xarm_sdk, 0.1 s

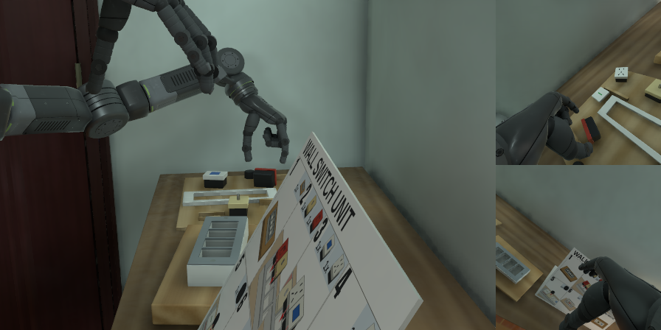R 435 -162 334, 0 0 -100, 100 0 0, 96, tips 15 -12 123, 21 106 124, 4 106 125, -13 107 122, -28 104 102. L 602 522 72, -8 -21 -97, -93 36 -1, 42, tips 15 -8 125, 15 -85 126, 6 -43 75, -10 -40 66, -22 -39 60. Base. Camera 508 -849 422, 4 97 -26, 100 -5 -3
right.set_servo_cartesian([434.6, -162.4, 333.5, -179.8, 0.1, 90.0])
right.set_gripper_position(850)
right.move_thumb(15.0, -12.0, 123.1)
right.move_index(21.1, 105.7, 124.2)
right.move_middle(4.0, 106.2, 125.3)
right.move_ring(-12.5, 106.7, 121.6)
right.move_little(-28.2, 104.4, 102.2)
left.set_servo_cartesian([601.7, 521.7, 72.3, -179.6, -12.9, -111.3])
left.set_gripper_position(369)
left.move_thumb(15.3, -7.7, 124.5)
left.move_index(15.1, -85.3, 125.6)
left.move_middle(6.2, -43.4, 74.7)
left.move_ring(-10.1, -40.1, 65.7)
left.move_little(-21.6, -38.6, 59.6)
base.move(0.0, 0.0, 0.0)

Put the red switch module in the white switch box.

right.set_servo_cartesian([434.6, -162.4, 333.5, -179.9, 0.1, 90.0])
left.set_servo_cartesian([601.9, 522.1, 61.6, -180.1, -12.8, -110.7])
left.set_gripper_position(365)
left.move_thumb(15.1, -7.5, 124.6)
left.move_index(15.1, -84.9, 125.5)
left.move_middle(6.2, -44.1, 74.2)
left.move_ring(-10.4, -40.4, 65.7)
left.move_little(-21.5, -38.6, 59.6)
